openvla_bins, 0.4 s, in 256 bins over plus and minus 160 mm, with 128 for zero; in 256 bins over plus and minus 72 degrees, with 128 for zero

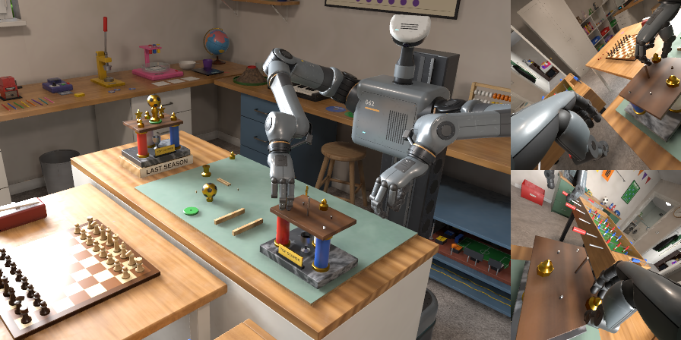R 84 89 1337, -1 93 38, 1 38 -93, 30, tips 16 23 124, 26 70 125, 6 70 125, -13 40 67. L 325 94 1157, -2 91 41, 88 -17 43, 35, tips 17 -21 123, 26 -72 124, 6 -72 124, -13 -40 66. Base. Camera 799, 2 -91 -40

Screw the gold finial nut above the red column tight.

127 128 128 129 75 105 61 128 132 128 127 124 128 128 124 128 128 128 128 128 128 128 128 128 128 92 128 128 128 128 128 128 128 128 128 128 128 128 128 128 128
